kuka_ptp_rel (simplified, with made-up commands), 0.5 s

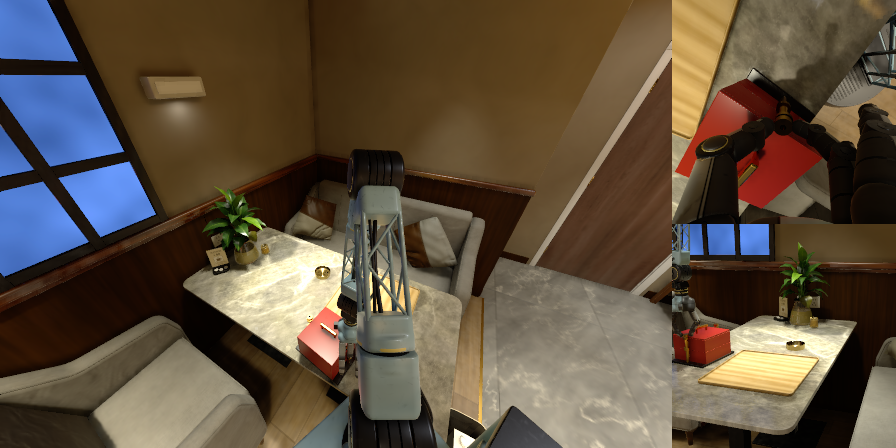R joints 36 42 5 142 40 -6 147, 382 -195 161, 0 0 -100, -77 64 0, 22, tips 0 -25 176, 30 104 173, 0 20 178, -30 95 176. Torso joints 668. Base. Camera 11 149 1089, 67 -50 -55, -60 -80 0

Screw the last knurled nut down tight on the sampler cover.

PTP_REL {A1 -0.28, A2 0.00, A3 -0.36, A4 -0.18, A5 0.29, A6 0.38, A7 0.09}
GRIP(31.6)
SET_thumb({thumb_x 0.0, thumb_y -6.3, thumb_z 0.7})
SET_index({index_x 0.0, index_y 2.5, index_z -0.9})
SET_middle({middle_x 0.0, middle_y 7.8, middle_z 0.8})
SET_ring({ring_x 0.0, ring_y 4.1, ring_z -2.1})
